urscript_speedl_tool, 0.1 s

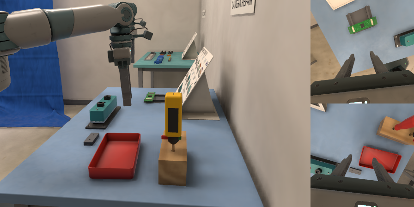R -91 244 846, 7 100 0, 6 0 -100, 74. L -136 210 1433, 0 100 0, -30 0 -96, 57. Camera 402, 0 30 96, 100 0 0

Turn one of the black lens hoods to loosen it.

speedl(in_tool([0.046, 0.208, 0.036, -0.05, 0.43, 0.22]), a=5) # right
rq_move(108) # right
speedl(in_tool([0.111, 0.200, 0.040, 0.01, -0.01, 2.05]), a=5) # left
rq_move(168) # left
